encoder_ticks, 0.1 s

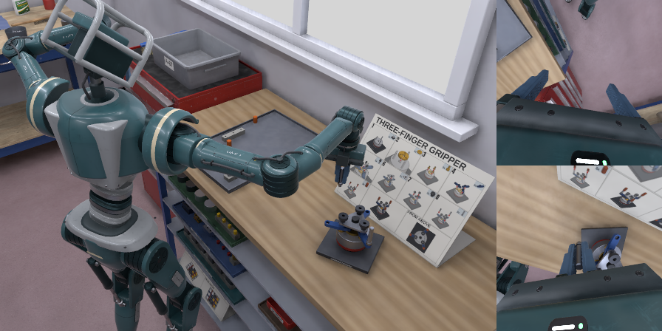R joints 75 98 -71 86 -88 94 -19, 318 -618 171, 0 1 -100, 13 -99 -1, 11. L joints 118 64 -88 124 -64 105 -91, 330 248 297, 0 0 -100, -42 91 0, 110. Torso joints 468. Base. Camera -762 -862 1023, 71 37 -60, 45 -89 -1
2907,3162,1237,3023,1047,3122,1829,11,3392,2773,1049,3455,1320,3245,1009,110,468,0,0,2048

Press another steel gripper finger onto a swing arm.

2897,3146,1253,2910,1026,3130,1747,0,3392,2773,1049,3454,1320,3245,1009,110,468,0,0,2048
